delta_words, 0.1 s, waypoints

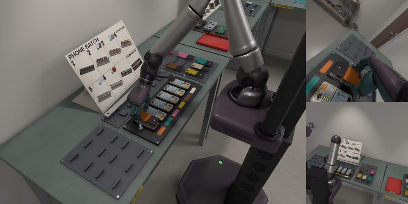R -45 691 697, -1 100 -1, -53 -1 -85, 40, tips 15 19 124, 23 74 126, 6 74 125, -10 43 56, -22 41 51. Camera 737, 0 67 75, 100 0 0

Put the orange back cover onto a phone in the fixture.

R down 19 tipaway 0 close 14t502514498i499492498m500494498r500500500l500500500
